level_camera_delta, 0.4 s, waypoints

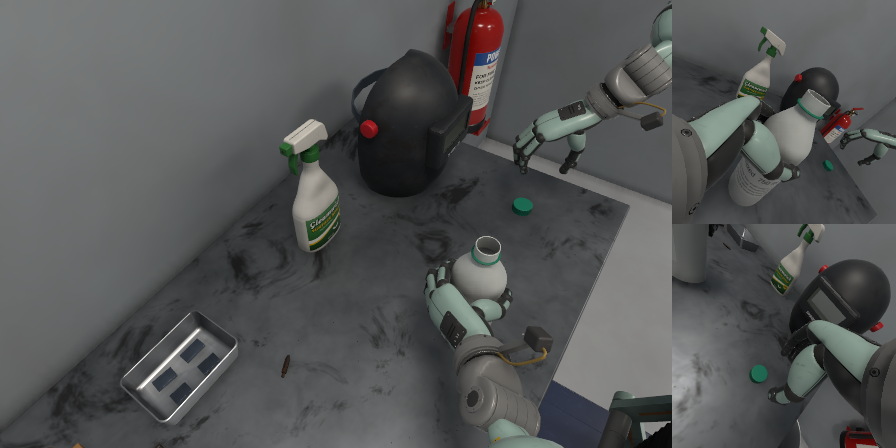R 361 616 657, -1 100 0, -99 -1 11, 57, tips 15 11 124, 21 82 125, 4 83 125, -12 83 122. L 178 576 380, 57 41 71, 78 1 -63, 63, tips 15 -9 124, 20 -86 125, 4 -88 125, -13 -90 121. Camera 1571, -4 76 65, 100 6 0

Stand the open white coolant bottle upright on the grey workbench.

R518474515500500500500t500500500i500500500m500501500r500500500 L500508499500500500485t503465493i500519499m501510498r501507500
